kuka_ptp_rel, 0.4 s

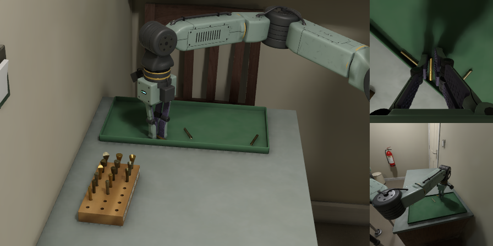R joints 53 93 -86 93 93 -94 -99, 769 -63 21, 0 0 -100, -66 -76 0, 11. Torso joints 602. Base. Camera 635 1270 790, 4 -87 -49, -100 -7 4

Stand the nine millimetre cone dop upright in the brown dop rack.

GRIP(0.0)
